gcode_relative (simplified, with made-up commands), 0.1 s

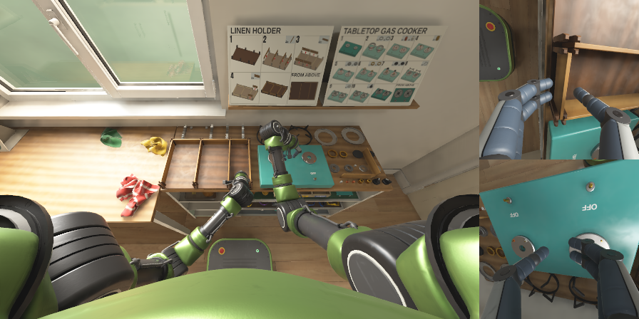R 563 -263 928, 0 -27 -96, 1 96 -27, 30, tips 0 -24 146, 12 23 147, -12 23 147. L 444 -6 839, 27 0 -96, 96 0 27, 32, tips 0 31 146, 12 -18 147, -12 -18 146. Base. Head 0 58. Camera 103 0 1639, 53 0 -85, 0 -100 0

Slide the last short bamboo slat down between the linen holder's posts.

T1 G91 G1 X-0.8 Y-0.4 Z0.3 A0.0 B0.0 C0.0 S30.7
T2 G91 G1 X0.6 Y0.0 Z-0.5 A0.0 B0.0 C0.0 S31.5
